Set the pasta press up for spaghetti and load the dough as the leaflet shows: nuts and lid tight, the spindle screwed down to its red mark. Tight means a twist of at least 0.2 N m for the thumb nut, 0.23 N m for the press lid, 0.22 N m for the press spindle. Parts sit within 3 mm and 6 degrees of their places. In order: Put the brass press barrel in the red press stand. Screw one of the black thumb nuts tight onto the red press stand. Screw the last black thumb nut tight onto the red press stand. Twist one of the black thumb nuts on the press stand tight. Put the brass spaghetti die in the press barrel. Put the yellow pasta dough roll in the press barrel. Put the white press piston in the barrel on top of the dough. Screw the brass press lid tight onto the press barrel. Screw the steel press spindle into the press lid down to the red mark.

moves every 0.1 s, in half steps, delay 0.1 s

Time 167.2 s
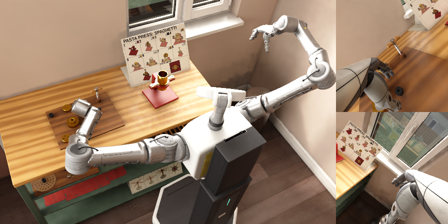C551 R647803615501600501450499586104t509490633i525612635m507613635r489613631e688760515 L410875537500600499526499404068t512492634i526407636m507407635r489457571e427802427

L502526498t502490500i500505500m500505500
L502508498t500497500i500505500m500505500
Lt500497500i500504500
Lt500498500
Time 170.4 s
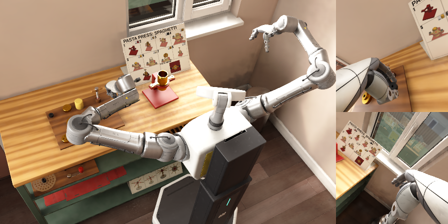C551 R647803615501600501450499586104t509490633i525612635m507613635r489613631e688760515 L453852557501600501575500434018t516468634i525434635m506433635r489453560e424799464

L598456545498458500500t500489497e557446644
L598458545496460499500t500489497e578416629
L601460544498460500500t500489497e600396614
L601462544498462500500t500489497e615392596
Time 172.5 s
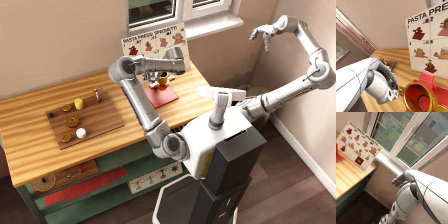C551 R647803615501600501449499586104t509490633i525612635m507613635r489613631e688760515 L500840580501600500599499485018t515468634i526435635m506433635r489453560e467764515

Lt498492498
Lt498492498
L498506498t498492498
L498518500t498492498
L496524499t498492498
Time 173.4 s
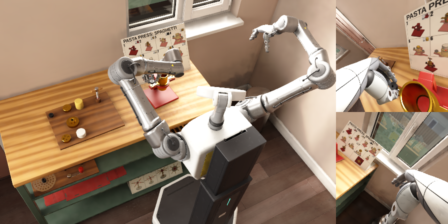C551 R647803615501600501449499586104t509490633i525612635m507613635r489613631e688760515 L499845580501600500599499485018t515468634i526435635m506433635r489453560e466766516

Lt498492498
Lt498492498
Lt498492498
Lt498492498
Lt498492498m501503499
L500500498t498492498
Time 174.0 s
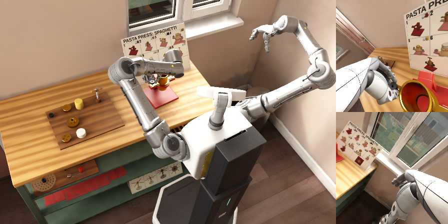C551 R647803615501600501449499586104t509490633i525612635m507613635r489613631e688760515 L499845580501600500599499485018t515468634i526435635m506433635r489453560e466766517

L500504498t498492498
L500510498t498492498m500504499
L498512498t498492498
L498510498t498492498
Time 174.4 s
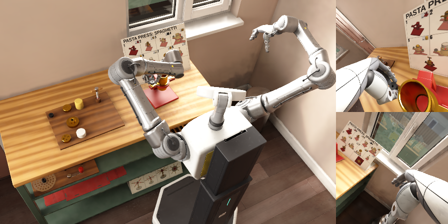C551 R647803615501600501449499586104t509490633i525612635m507613635r489613631e688760515 L499847580501600500599499485019t515468634i526435635m507432635r489453560e466767517

L500506498500512500500t498492498
L500502498500532500500t498492498
L498500498502554500500t498491498
L500500498502572500500t498490497i499504499m500505498e447512460
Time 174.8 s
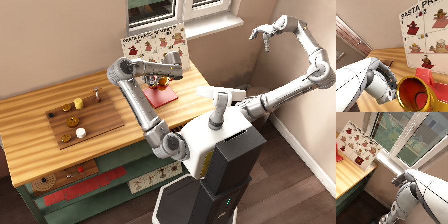C551 R647803615501600501449499586104t509490633i525612635m507613635r489613631e688760515 L499848580501600499597499475019t515468634i526435635m507433635r489453560e464768516

L500500498500574500500t498488497
L498500498500564498500t498488497i499505499
L498500498500544498500t498488497
L498500498502522498500t498488497i499504499
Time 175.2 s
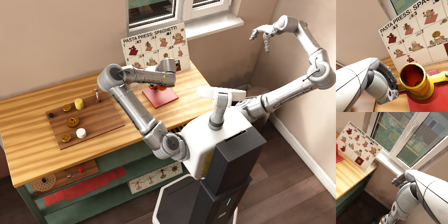C551 R647803615501600501449499586104t509490633i525612635m507613635r489613631e688760515 L499848581501600499571499429018t515469634i526435635m507433635r489453560e452772507

Lt498487496
Lt498487496
L498500498500500500500t498487496
Lt498488497
Lt498488497
Lt499494498i500502499m500502499
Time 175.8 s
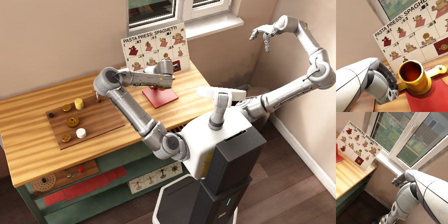C551 R647803615501600501449499586104t509490633i525612635m507613635r489613631e688760515 L499848581501600499566499425019t515469634i526435635m507433635r489453560e451773506

Lt500499500i500500501m500500501
Lt500501500i500499500m500499500
Lm500499500
Li500499499m500499499
Lt500501500i500498500m500498500
Lt499504500i500495500m500495500
Lt499509499i500489500m500491500r500502505
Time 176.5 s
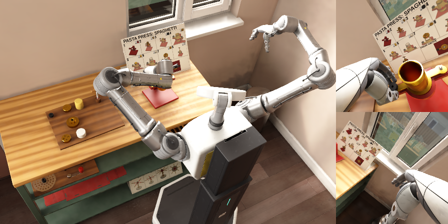C551 R647803615501600501449499586104t509490633i525612635m507613635r489613631e688760515 L499848581501600499566499425025t515472634i526432635m507430635r489453560e451773506

L500498498t499509500i500489500m500491500r500503507
Lt499505500i500492500r500503507
Lt500500501r500501506
hold
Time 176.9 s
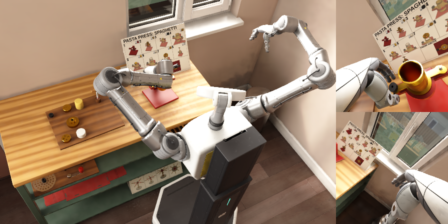C551 R647803615501600501449499586104t509490633i525612635m507613635r489613631e688760515 L499848581501600499566499425043t514480634i526421635m507421635r489457569e451773506

L500498510
L501498535500498500500r500500501
L486500526e506502511
L460500484
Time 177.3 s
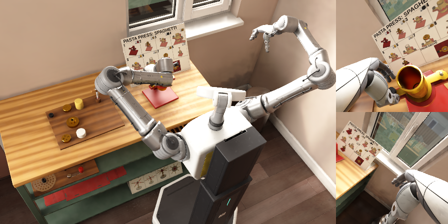C551 R647803615501600501450499586104t509490633i525612635m507613635r489613631e688760515 L499848586501600499567499426044t513481635i526421635m507421635r489457571e452773508

L464498442
L504500420t502491499
L549500447t501496499
L566500502e545486547
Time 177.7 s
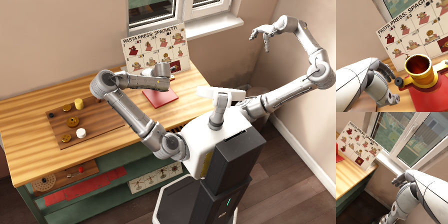C551 R647803614501600501449499586104t509490633i525612635m507613635r489613631e688759515 L497848574501600500567499426041t514478634i526421635m507421635r489457571e448772502

L545500551t500501500e543496551
L497500572i501511499e517512533
L455498546i500504500
L431498490i500501500
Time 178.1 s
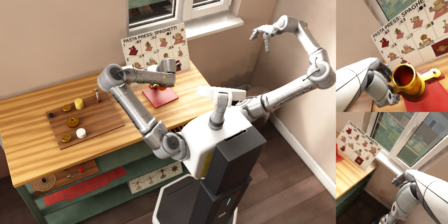C551 R648804615501600501450499586104t509490633i525612635m507613635r489613631e688760515 L502849585500600499567499426041t514478634i526421635m507420635r489457571e454772510

L456498441i500499500
L506498418t501492500i500499500
L552498447
L568500504e545484547
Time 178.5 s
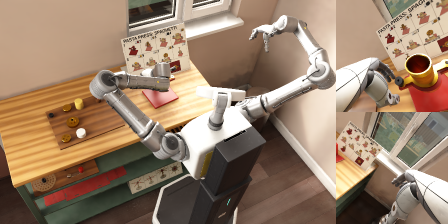C551 R647803614501600502449499586104t509490633i525612635m507613635r489613631e688760515 L499848574501600500567500426043t514478634i525417636m507421635r489457571e449772503

L545500553e543496553
L497500574i501512499e517514533
L454500548i500504500e486520498
L435498490m500501500
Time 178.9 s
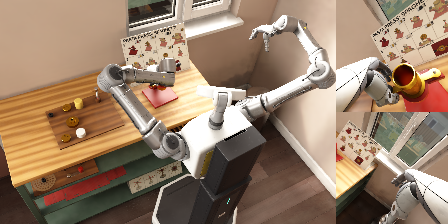C551 R648804615501600501450499586104t509490633i525612635m507613635r489613631e688760515 L501849585500600499567499426041t514478634i526421635m507420635r489457571e454772510

L458498443i500499500
L504498420
L549498447
L568498504e545484547
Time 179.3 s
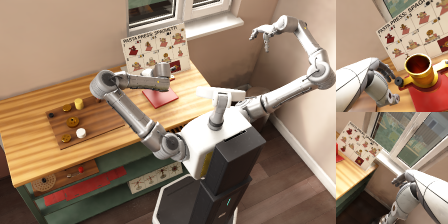C551 R647803614501600502449499586104t509490633i525612635m507613635r489613631e688760515 L497849574501600500567499426042t514478634i526421635m507421635r489457571e448772502

L545500553i500503500
L497500574i500511500
L454500548i500504500m501506499
L433498490i500501500m500501500
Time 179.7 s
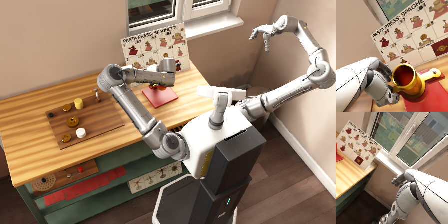C551 R648804615501600501450499586104t509490633i525612635m507613635r489613631e688760515 L501849586500600499567499426041t514478634i525421636m507420635r489457571e454772510

L456498441i500499500e463498448
L506498418e487484466
L550500447e519480507
L568498504
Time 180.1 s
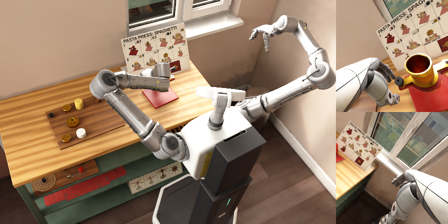C551 R647803614501600502449499586104t509490633i525612635m507613635r489613631e688760515 L497849574501600500567499426042t514478634i525421636m507421635r489457571e448772501

L545498553
L497500574i501511499
L456498548m501506499
L437498490i500501500m500501500
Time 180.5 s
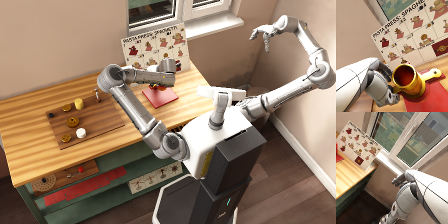C551 R648804615501600501450499586104t509490633i525612635m507613635r489613631e688760515 L501849585500600499567499426041t514478634i526421635m507420636r489457571e454772510

L460498443i500499500e465496450
L506500420e487484466
L550500447e517482507
L568500504e543488547
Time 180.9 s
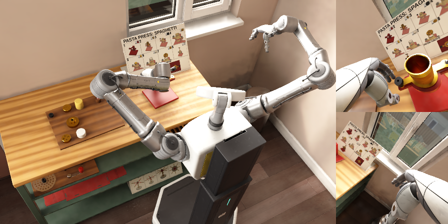C551 R647803614501600502449499586104t509490633i525612635m507613635r489613631e688760515 L499849574501600500567500426043t514478634i525417636m507421636r489457571e450771503

L545498551
L495500572i501512500
L454498548i500504500m501506499
L435498490i500501500
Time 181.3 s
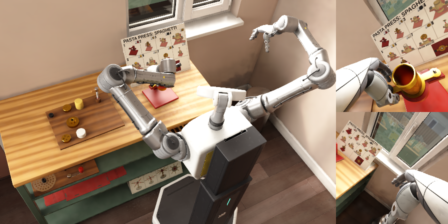C551 R648804615501600501450499586104t509490633i525612635m507613635r489613631e688760515 L501849585500600499567499426041t514478634i526421636m507420636r489457571e454772509

L460498441i500499500
L506498420e487484468
L550498449e521478507
L568500506e545486547
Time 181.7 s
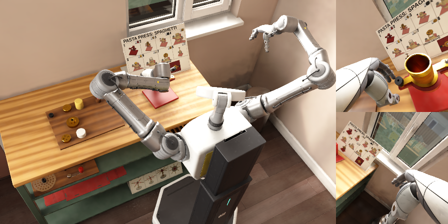C551 R647803614501600501449499586104t509490633i525612635m507613635r489613631e688759515 L497849574501600500567499426042t514478634i526421636m507421636r489457571e448772501

L547500537m500499500
L499500532i501512499
L472500514m501507498
L474498500i500501500m501505499
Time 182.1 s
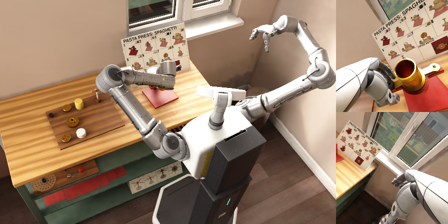C551 R648804615501600501450499586104t509490633i525612635m507613635r489613631e688760515 L501849580500600499567499426041t514478634i526422635m507419636r489457571e452772507

Li500499500m500501500
hold
hold
L500498500
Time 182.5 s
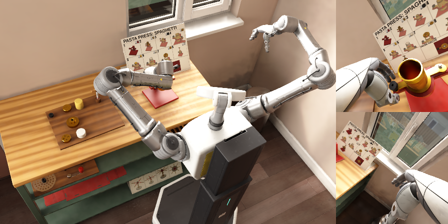C551 R647803615501600501450499586104t509490633i525612635m507613635r489613631e688760515 L500849580501600499567499426041t514478634i526421635m507421635r489457571e451772506

hold
L498498512
L500498540
L487498534
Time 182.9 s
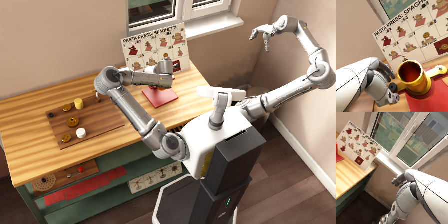C551 R647803615501600501449499586104t509490633i525612635m507613635r489613631e688760515 L499849582501600499567499426041t514478634i526421635m507421635r489457571e452772507

L459498490
L466498444
L504498418t502491499e487484466
L549498445e519476505
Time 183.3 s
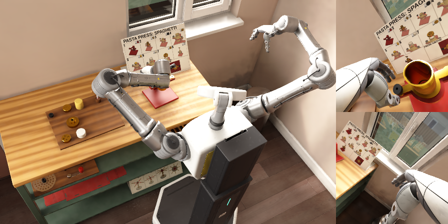C551 R647803615501600501450499586104t509490633i525612635m507613635r489613631e688760515 L495849579501600499567499426043t514480635i526421635m507421635r489457571e449774504

L568498502t500499500e545486547
L545500551e540502555
L495500574i500511499e515516533
L452498547i500503500m501506499
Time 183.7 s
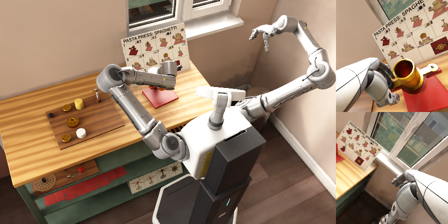C551 R647803615501600501449499586104t509490633i525612635m507613635r489613631e688760515 L504849582500600499567499426043t514478634i526420635m506418636r489457571e454771509

L431496490
L456496441i500499500
L504498420
L550500447e519480507
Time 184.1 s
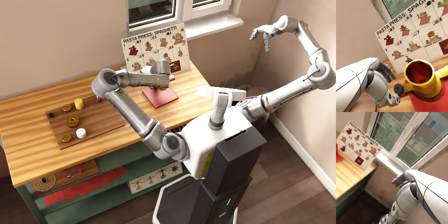C551 R647803614501600501450499586104t509490633i525612635m507613635r489613631e688760515 L495849579501600500567499426043t514480634i526421635m507421636r489457571e449773503

L568500504e545484547
L545500551m500499500e541500553
L495500572i500510500e515516533
L453500545i500503500m501506499
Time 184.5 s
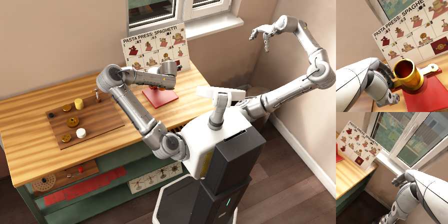C551 R647803615501600501449499586104t509490633i525612635m507613635r489613631e688760515 L504849582500600499567499426043t514478634i526420635m507418636r489457571e454771508

L433498488m500502500
L458498441i500499500
L506498420
L550500449m500499500e519480509
